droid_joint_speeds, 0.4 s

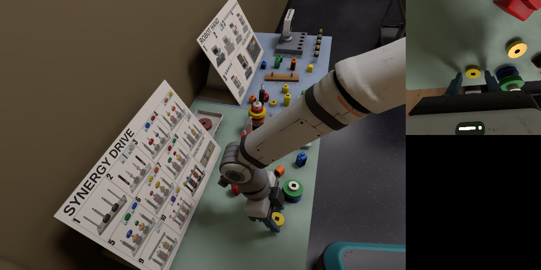R joints 9 46 96 4 64 5, 531 -62 24, -42 13 -90, -29 -96 0, 52. Torso joints 471. Camera 621 206 638, 15 -66 -73, -99 -9 -12

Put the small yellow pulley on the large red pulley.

[0.00, 0.02, 0.00, -0.01, -0.02, 0.01, 0.53, 0.000]
